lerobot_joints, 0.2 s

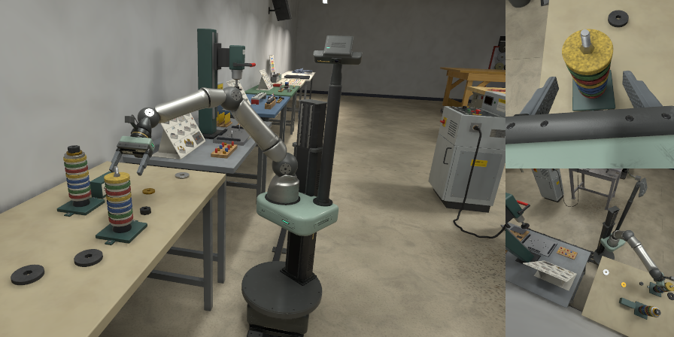R joints 44 36 42 76 22 43 116, 732 -82 202, 63 46 -63, 59 -81 0, 88. Torso joints 351. Base. Camera 1170 996 601, -65 -69 -33, -74 67 3
{"j1.pos": 43.9, "j2.pos": 36.0, "j3.pos": 41.5, "j4.pos": 75.9, "j5.pos": 22.2, "j6.pos": 42.7, "j7.pos": 116.1, "grip.pos": 80, "t1.pos": 350.9, "forward.pos": 0.0, "left.pos": 0.0, "turn_left.pos": 0.0}

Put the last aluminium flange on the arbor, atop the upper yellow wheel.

{"j1.pos": 52.2, "j2.pos": 32.2, "j3.pos": 44.2, "j4.pos": 84.4, "j5.pos": 26.3, "j6.pos": 41.5, "j7.pos": 110.5, "grip.pos": 80, "t1.pos": 351.0, "forward.pos": 0.0, "left.pos": 0.0, "turn_left.pos": 0.0}
